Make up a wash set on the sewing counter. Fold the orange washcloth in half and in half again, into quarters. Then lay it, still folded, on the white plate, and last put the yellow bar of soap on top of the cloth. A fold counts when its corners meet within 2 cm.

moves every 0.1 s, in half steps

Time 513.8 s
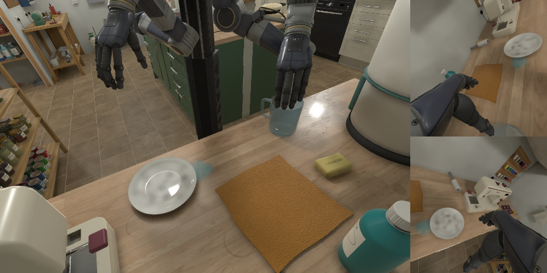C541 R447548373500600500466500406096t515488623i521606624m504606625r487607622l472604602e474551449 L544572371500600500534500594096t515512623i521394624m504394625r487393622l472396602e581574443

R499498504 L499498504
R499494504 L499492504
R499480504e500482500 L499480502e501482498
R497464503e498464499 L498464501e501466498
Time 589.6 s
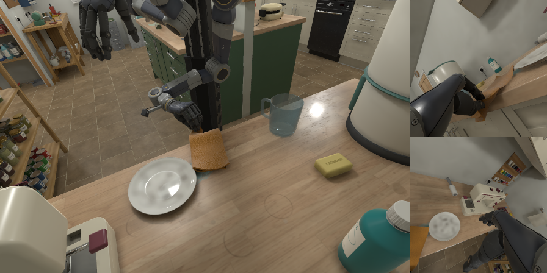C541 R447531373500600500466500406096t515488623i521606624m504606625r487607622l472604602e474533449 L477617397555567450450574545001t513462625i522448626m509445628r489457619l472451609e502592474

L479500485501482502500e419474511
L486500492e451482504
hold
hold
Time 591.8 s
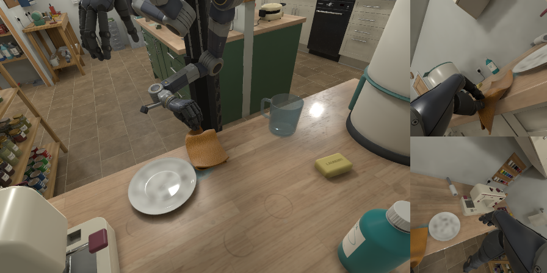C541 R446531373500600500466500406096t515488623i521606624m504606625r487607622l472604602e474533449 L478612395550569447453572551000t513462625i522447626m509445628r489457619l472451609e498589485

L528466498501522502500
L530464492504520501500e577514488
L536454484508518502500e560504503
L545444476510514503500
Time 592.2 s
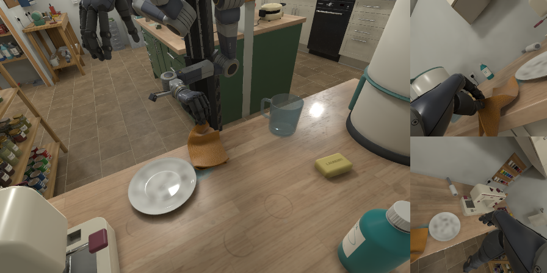C541 R447531373500600500466500406096t515488623i521606624m504606625r487607622l472604602e474533449 L485603392540572444460569560000t514462625i521447626m509445628r489457619l472451609e516592484

L550442471511506503500
L551442469514502502500
L546440466516500503500
L542440465515498505500
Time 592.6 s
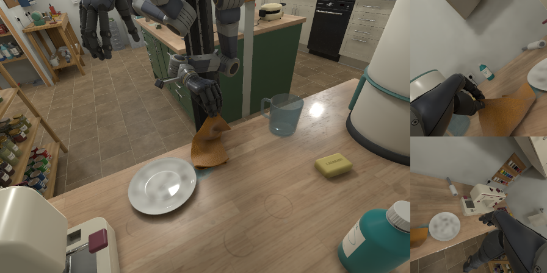C541 R447531373500600500466500406096t515488623i521606624m504606625r487607622l472604602e474533449 L496591384537580452459560568001t514462625i521447626m509445628r489458619l472451609e517592484

L534446471515498505500
L528452477515498505500
L530452478516496503500e564496337
L535442473520496504500e540480347
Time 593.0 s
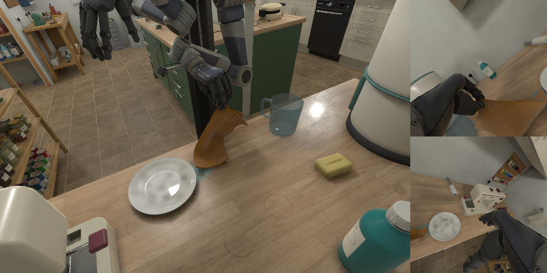C541 R447531373500600500466500406096t515488623i521606624m504606625r487607622l472604602e474533449 L503580378536586463455550574000t514462625i521448626m509446628r489458619l472451609e527594456

L531436472521496506500e509472373
L526442476517496505500e485474412
L523448480515496505500e457486449
L524452482513494504500e435492468
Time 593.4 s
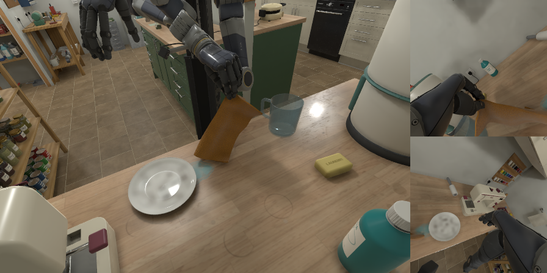C541 R447531373500600500466500406096t515488623i521606624m504606625r487607622l472604602e474533449 L509569373532592476451538579000t514462625i521448626m509446628r489458619l472451609e524590436

L524454482513494504500e423488471
L529454481513494504500e422480466
L534452477515492505500e423470458
L544450472517486505500e429456445
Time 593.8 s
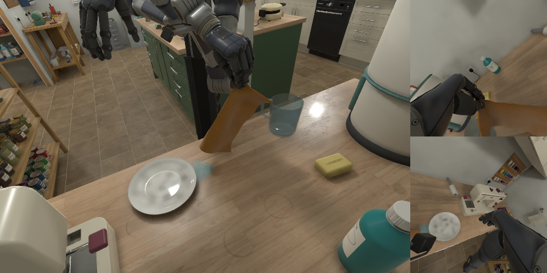C541 R447531373500600500466500406096t515488623i521606624m504606625r487607622l472604602e474533449 L515559368530595489446526580000t514462625i521448626m509446628r489458619l472451609e507585428

L554456466515482507500e444450443
L563472463511476505500e462456453
L570486463507472504500e472462462
L572494463503470503500e476466468
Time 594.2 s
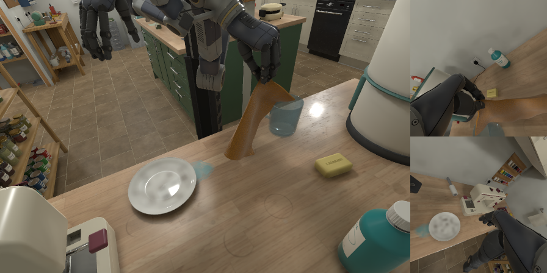C541 R447531373500600500466500406096t515488623i521606624m504606625r487607622l472604602e474533449 L529554360526597503431517570000t514462625i521448626m509446628r489458619l472451609e497575417

L569498464501470502500e480466471
L567500466502472501500e484464470
L559500470502474501500e498468470
L549500475500478500500e512474472
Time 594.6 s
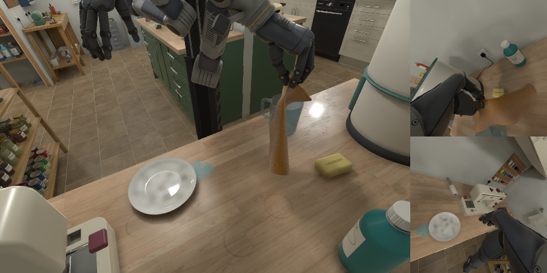C541 R447531373500600500466500406096t515488623i521606624m504606625r487607622l472604602e474533449 L543554352522597510418513555000t513462625i521448626m509446628r489457619l472451609e494567410

L536500484498484499500
L518500495
hold
hold
